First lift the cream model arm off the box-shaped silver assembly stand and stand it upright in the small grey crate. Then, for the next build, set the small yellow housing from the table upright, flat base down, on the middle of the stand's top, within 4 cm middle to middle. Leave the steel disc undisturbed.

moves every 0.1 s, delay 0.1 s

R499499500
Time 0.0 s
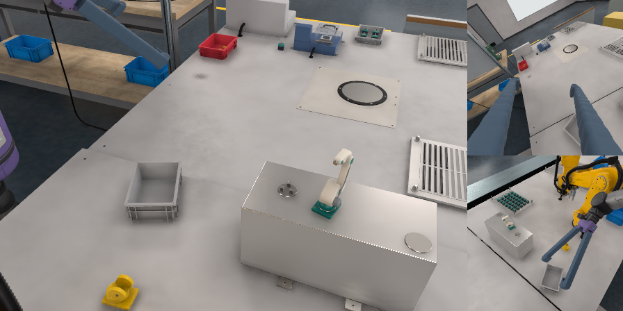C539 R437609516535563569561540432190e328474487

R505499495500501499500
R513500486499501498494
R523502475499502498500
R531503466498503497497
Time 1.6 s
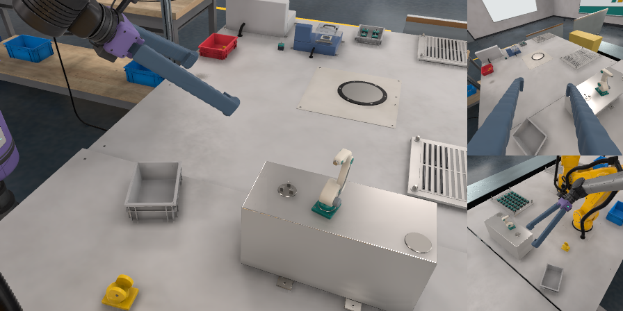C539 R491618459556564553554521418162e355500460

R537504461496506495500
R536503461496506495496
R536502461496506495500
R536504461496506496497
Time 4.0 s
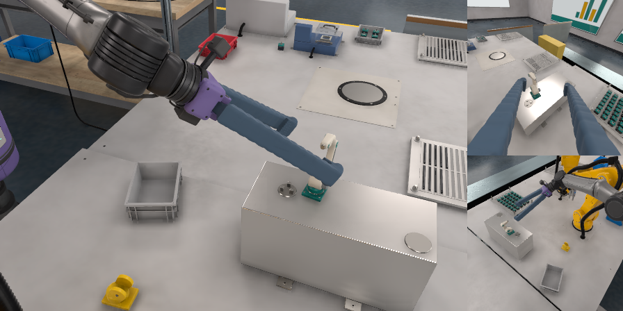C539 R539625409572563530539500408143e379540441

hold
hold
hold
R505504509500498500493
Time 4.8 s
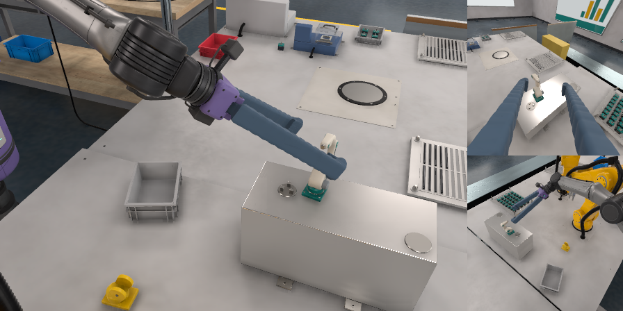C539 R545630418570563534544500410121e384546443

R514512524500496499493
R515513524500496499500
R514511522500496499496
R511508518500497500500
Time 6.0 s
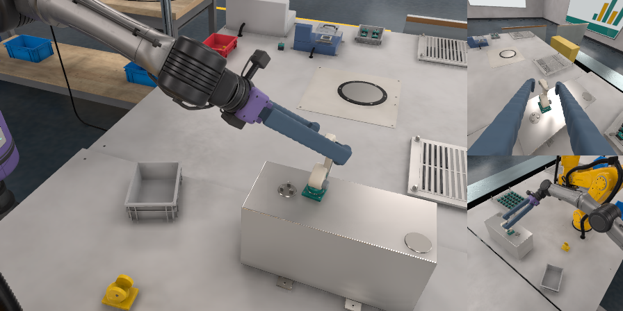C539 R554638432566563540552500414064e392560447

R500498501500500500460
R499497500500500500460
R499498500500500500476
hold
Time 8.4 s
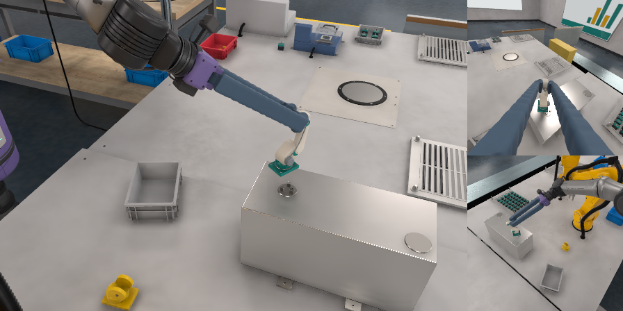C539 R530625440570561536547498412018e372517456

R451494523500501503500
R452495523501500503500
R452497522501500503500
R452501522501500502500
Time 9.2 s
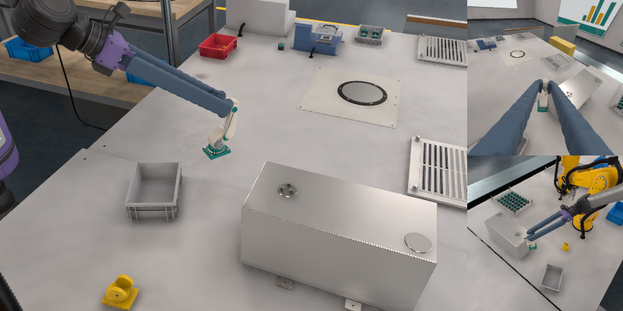C539 R489629458572562531541499409018e347490470

R459525519
R461527519501500502500
R462529518501501502500
R462529517
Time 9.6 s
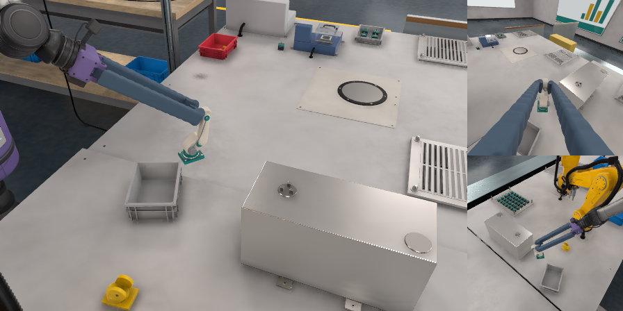C539 R471642466573562530538499408018e344487470

R461529518500501502500
R462529518
R462529518501501501500
R465526516
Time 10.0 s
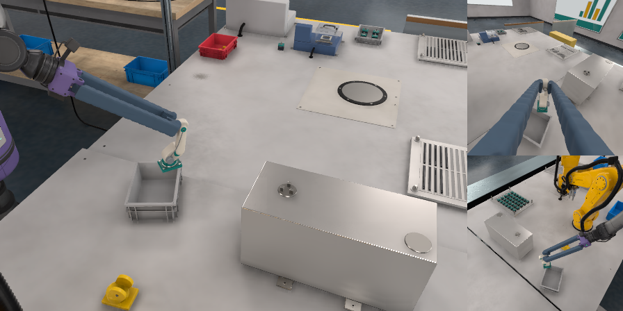C539 R455656473573562527536499407018e345489467

R470522514500500501500
R476517512500500502500
R483512508
R490506505
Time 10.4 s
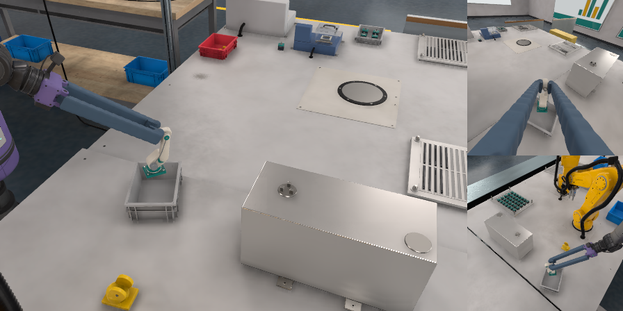C539 R444665477573563526535499406018e348493464

hold
R498498501
hold
hold
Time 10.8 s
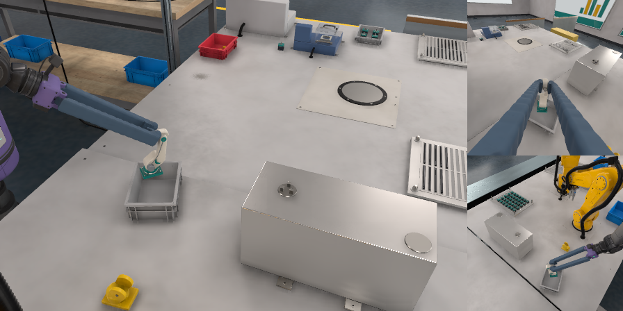C539 R443666478573563527535500406018e348493463

R499504500
R498515500
R498525500
R498531500
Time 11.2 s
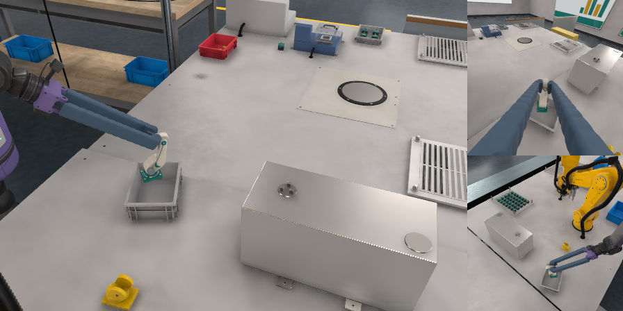C539 R443672478573563527535500406018e353499459

R497533500
R497532500
R497527500
R497521501
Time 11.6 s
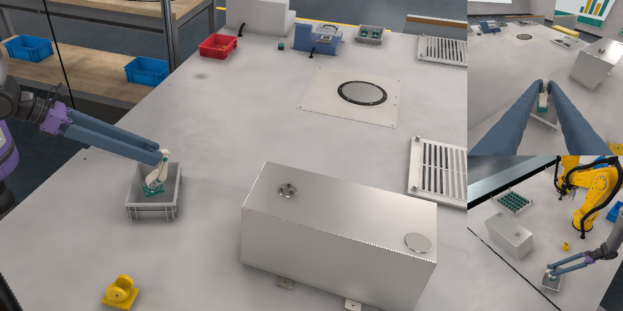C539 R442687478573563527535500406018e363513450

R498515501
R499510501
R499505500
R499500500
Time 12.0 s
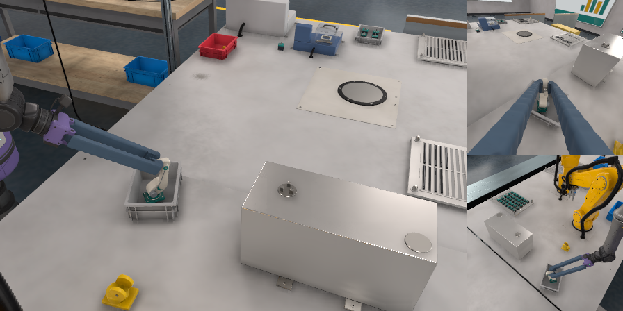C539 R442693478573563527535500406018e367518448

hold
hold
hold
R499499500
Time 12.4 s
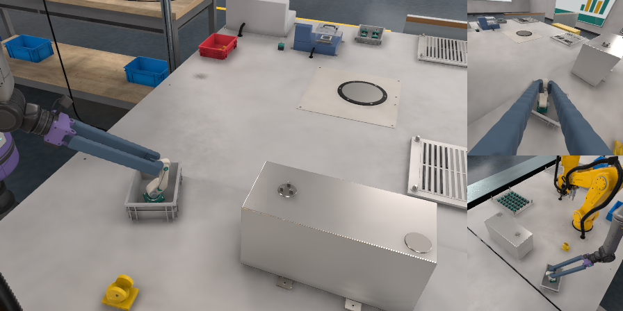C539 R442693478573563527535500406018e367518448

R499500500
R499500500
hold
hold
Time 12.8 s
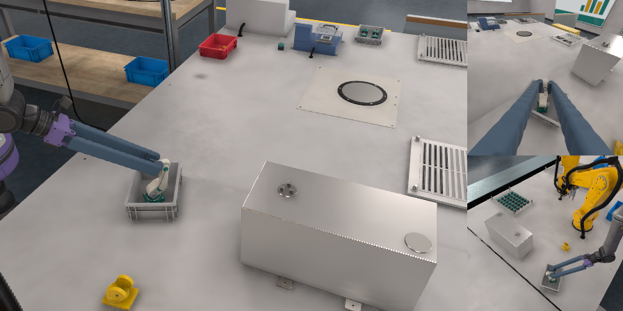C539 R442694478573563527535500406018e367519447

R500499500500500500530
R500499500500501500540
R500498501500501500540
R499497501500500500520
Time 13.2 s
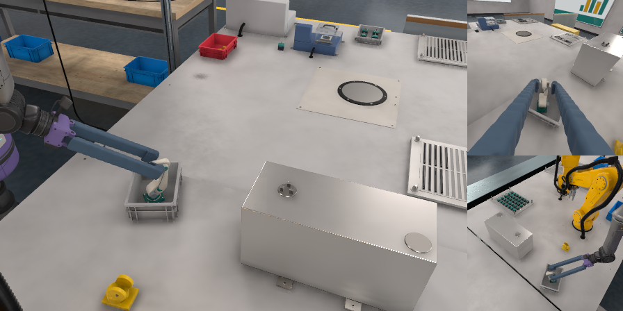C539 R442694478573563527534500406063e367519447

hold
R498497500500500500509
R495490499
R490481497500500500518
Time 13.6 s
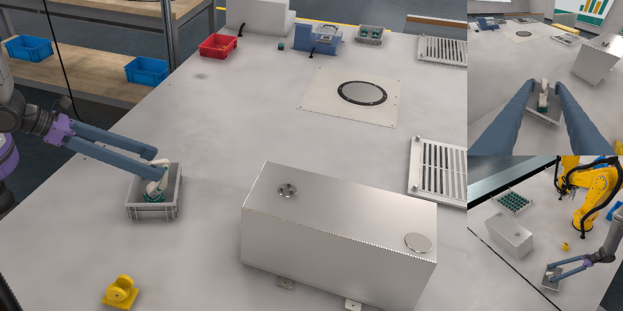C539 R441692478573563527535500406076e366518448

R484472495
R480466494500500500519
R478464493
R480467492
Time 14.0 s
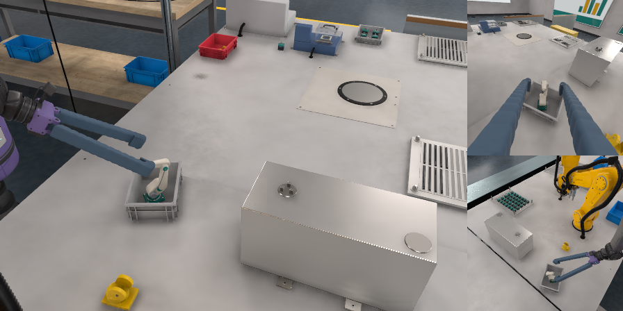C539 R433679475573563526534499406110e353505449

R487483485500501501500
R494500475500504501500
R496509464500507501500
R494512455500510502500
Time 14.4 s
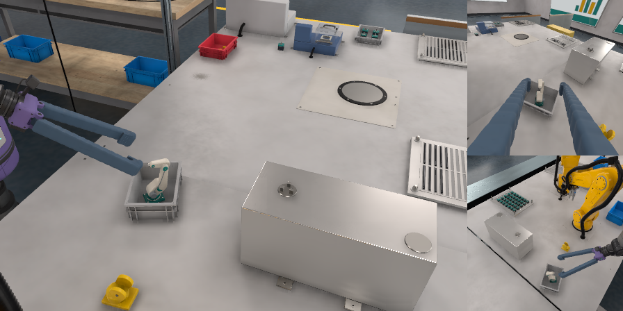C539 R430677464574564522528500404110e346502446

R493512451500511502500
R493514450499511502500
R493514449499511502500
R493513451499512502500
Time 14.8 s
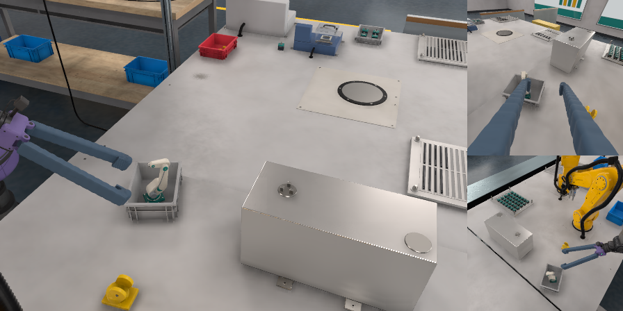C539 R427684442575565511514501401110e343507437

R493513451498512503500
R493513450498512503500
R493513450499512503500
R493513450499512502500
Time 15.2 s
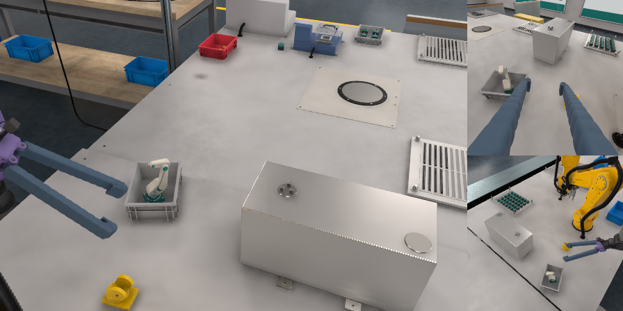C539 R424691420573568499497501400110e340511430

R494513451499512502500
R493513452499512503500
R494511457499510503500
R495509464498509502500
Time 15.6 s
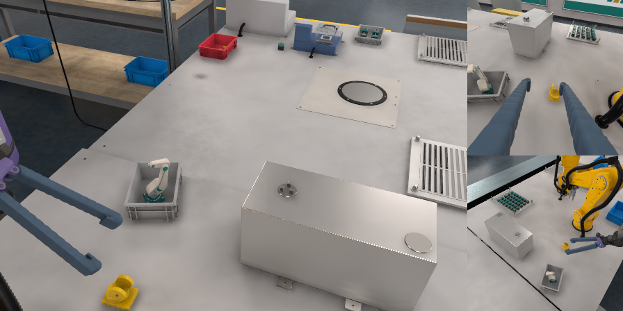C539 R422697400571570488482502402110e339516424

R496506472498508501500
R497504482499505501500
R498500491499503501500
hold
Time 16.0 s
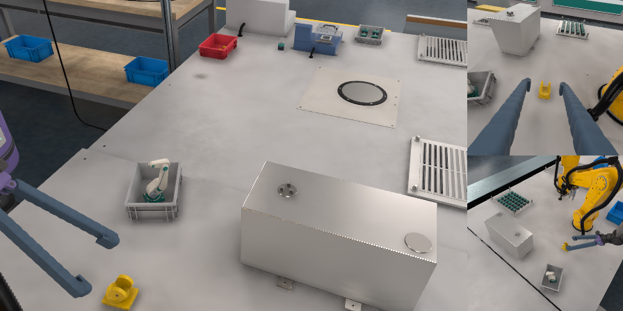C539 R421700391569571483475501403110e339518422

hold
hold
hold
R500498500
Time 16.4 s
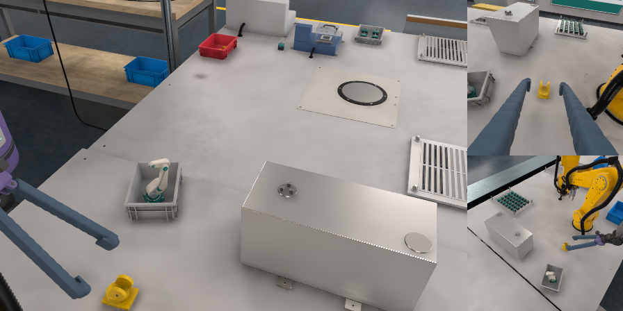C539 R421700391568571482475500403110e340518423

hold
R500498500
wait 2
R505506499500500500497
R511514497500500500494
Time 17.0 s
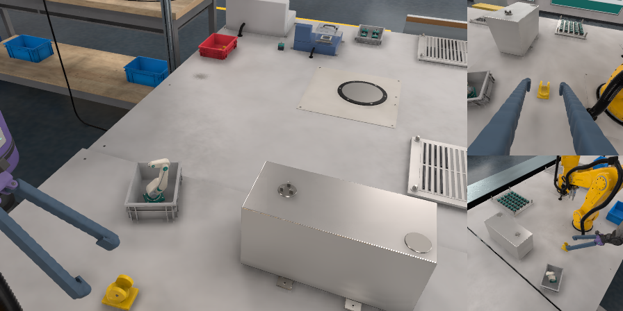C539 R421700391568571482475500403110e341519423

R515520496
R515520496
R514520497
R513518497500500500496
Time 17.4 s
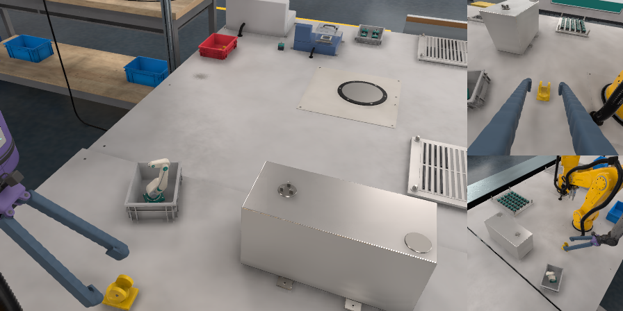C539 R428709389568571482475500403104e347528420

R511515498
R508510498
R504505499499501499500
hold
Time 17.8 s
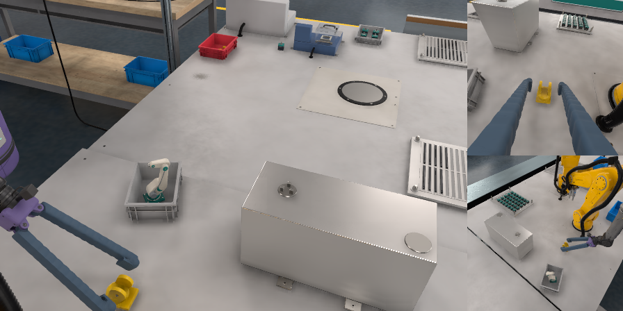C539 R432716388568571483475500403100e351534418

hold
R499497500500500500460
R499498500500500500460
R499498500500500500460
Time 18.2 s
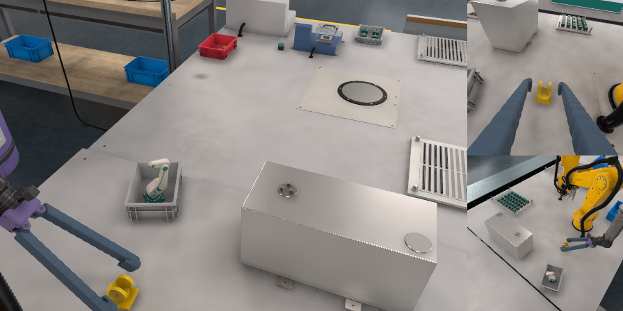C539 R433716388569571482475500403095e351534418

R499498500500500500460
R499498500500500500460
R499498500500500500460
R499497500500500500490
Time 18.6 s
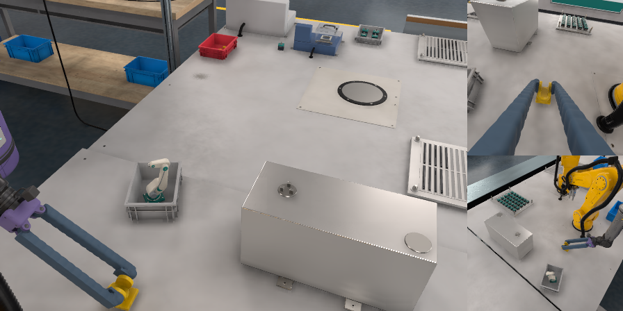C539 R432716388568571482475500403044e351534418

R498491501500500500490
R497483501500500500490
R496477501
R496475502
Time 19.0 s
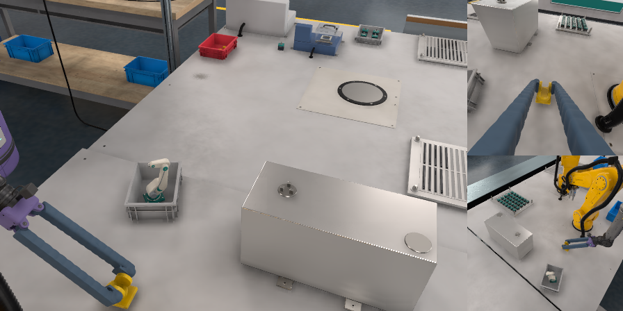C539 R432712388568571482474500403044e349529420

R497476502
R497480501
R498489500
R499496500
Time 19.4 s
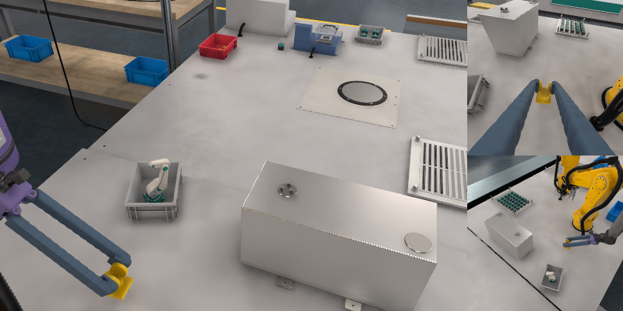C539 R430704388568571482474500403044e346522424

hold
R499497501
hold
hold
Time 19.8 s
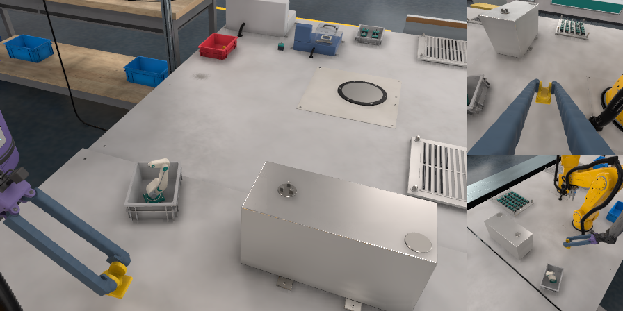C539 R430703388568571482475500403044e346522424

R507489502
R516478503
R524467505
R530461506500499500500
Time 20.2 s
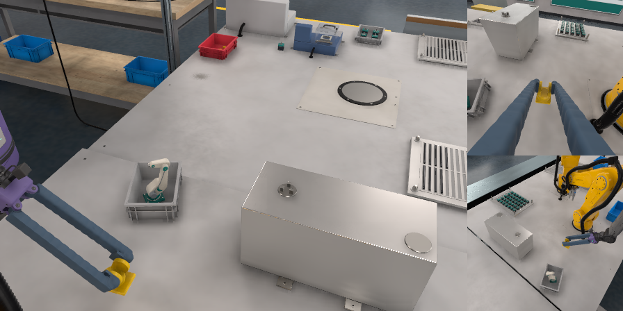C539 R435698389568571482475500403044e347516430

R533458506
R533458506500499500500
R533458506500499499500
R533458507
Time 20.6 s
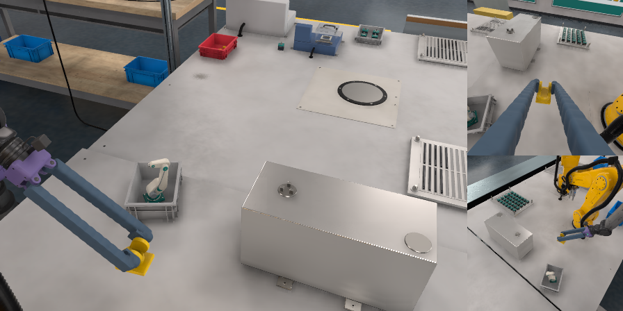C539 R450681392568571483476500403044e348505443

R536460507
R538462507499499499500
R539465507
R541466508500499498500
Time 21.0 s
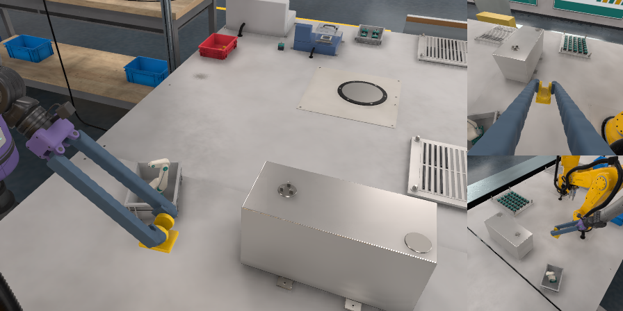C539 R466665395568571483477500403044e349499454

R543469509
R545473508500499499500
R547476508
R548479509500499499500
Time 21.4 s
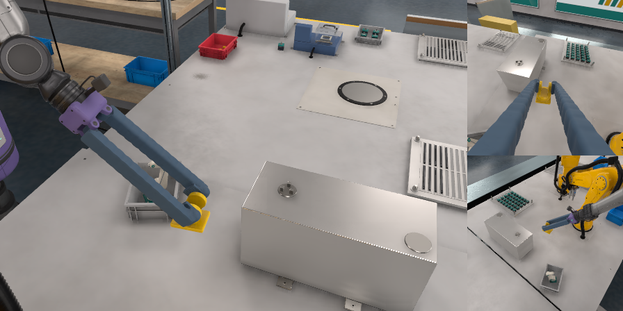C539 R485653399569571484478500403044e355499461

R549483509500498498500
R550485509
R551488509
R551491509
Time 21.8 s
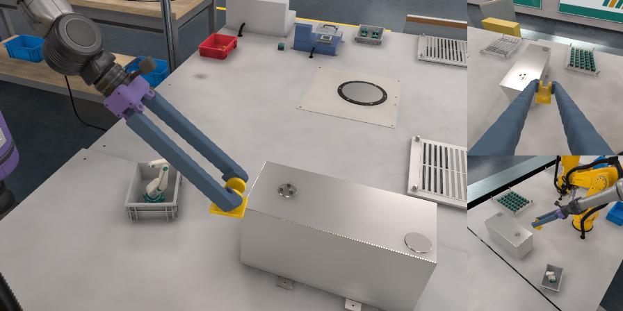C539 R507647403569571486480500402044e364505464

R552493509499499499500
R553495510
R554495510500499498500
R554496510
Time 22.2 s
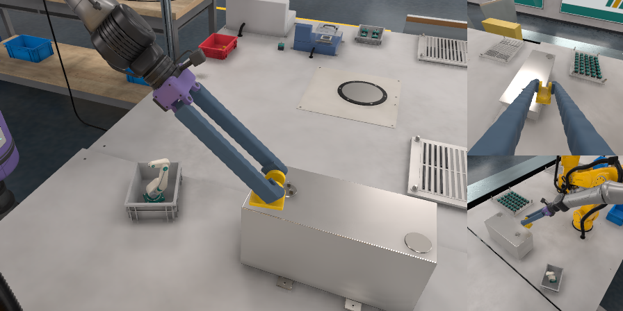C539 R529646408568572486481500402044e376516466

R553496509500499498500
R554496510
R553499510499499497500
R551503511
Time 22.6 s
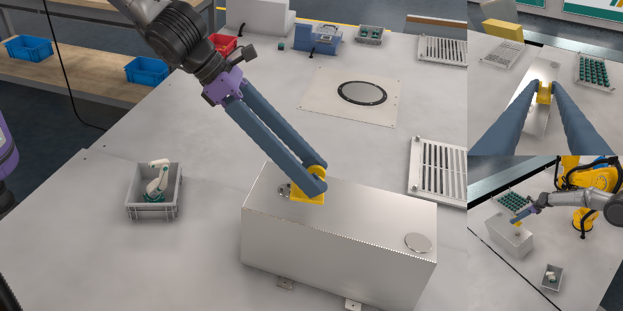C539 R552646412568572487482500402044e390533467

R540512510
R529523507500499497500
R516525504
R505522501
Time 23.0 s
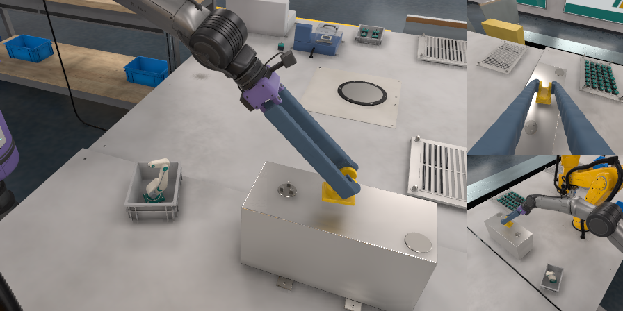C539 R567654415569571488483500401044e398549468

R499514501
R498510500
R498506500
R498503500
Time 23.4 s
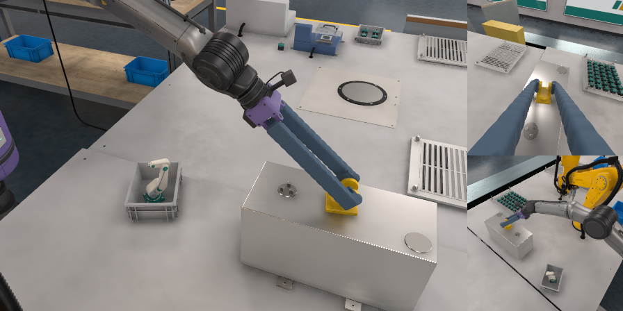C539 R568660415571570488483500401044e399551467

hold
hold
R498501501500500501530
R499499501500500501540
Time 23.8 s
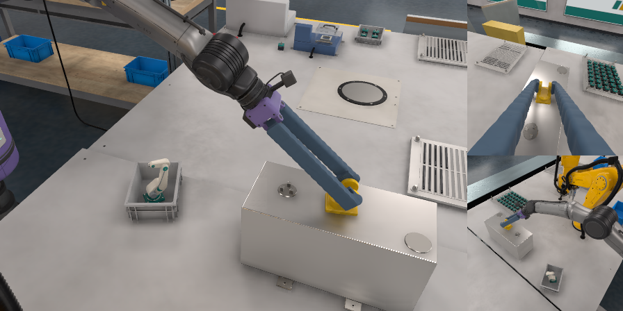C539 R568660415570570488483500401046e399551467

R499496500500500501540
R498496500
hold
R499496500500500500503
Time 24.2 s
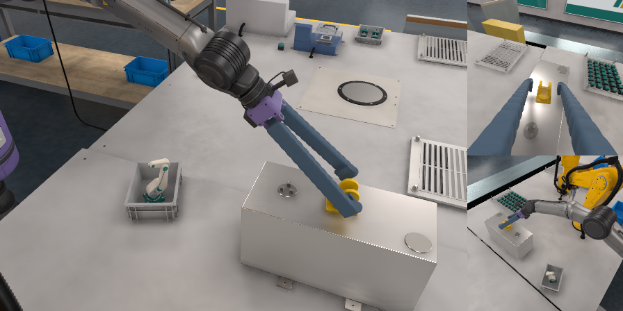C539 R568660415570571488483500401093e399552467

R493487502
R486475503499500500506
R478463504
R473457505500500500505
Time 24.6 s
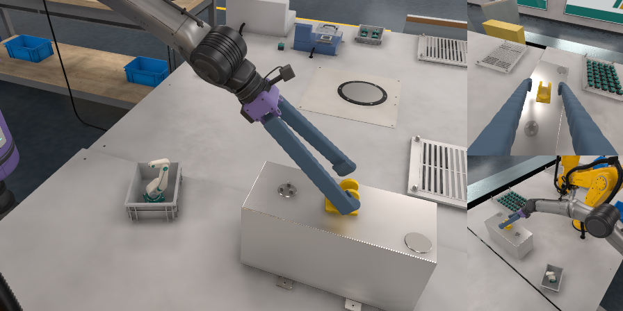C539 R564654416570570488483500401102e395541469

R471455506
R473456506501499502503
R478464505501499502500
R484473503
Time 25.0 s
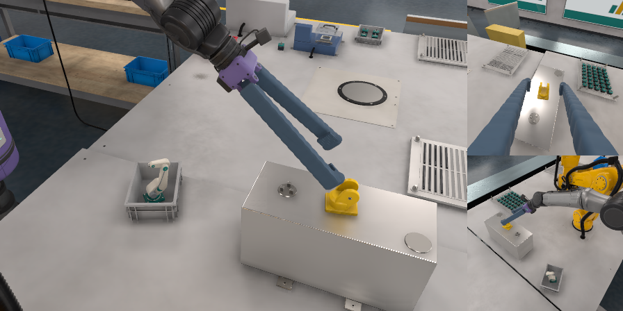C539 R553635417571570488483500401110e384522471

R491485503
R497493502
hold
hold
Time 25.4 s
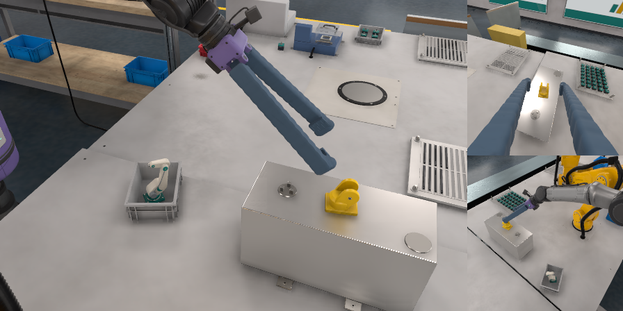C539 R550630418570571488483500401110e382520472

hold
hold
hold
hold
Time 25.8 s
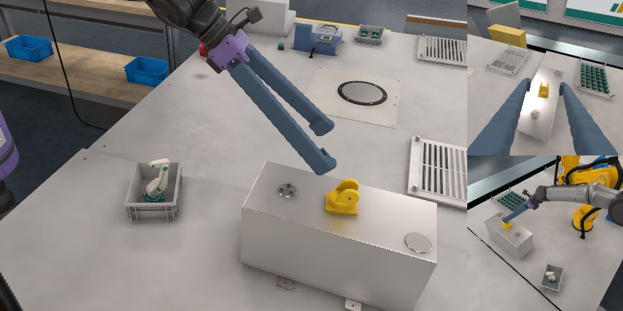C539 R550630418570571488483500401110e382520472

hold
hold
hold
hold
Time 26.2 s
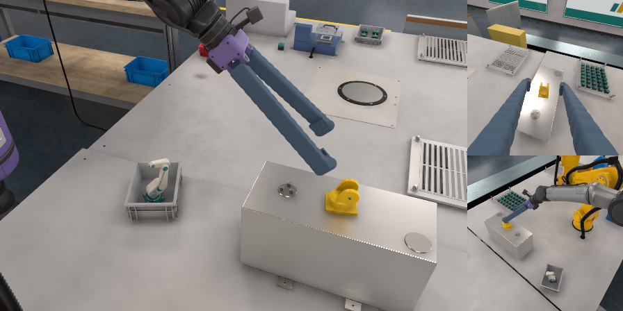C539 R550630418570571488483500401110e382520472

hold
hold
hold
hold
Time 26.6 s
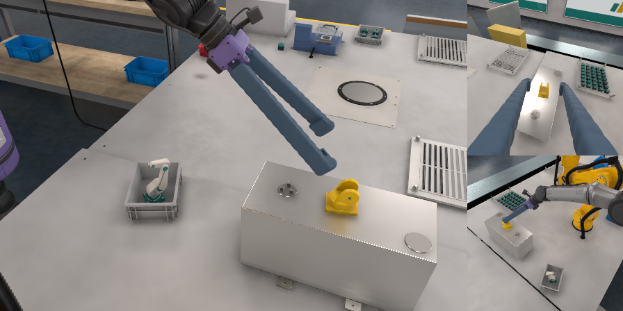C539 R550630418570571488483500401110e382520472

done
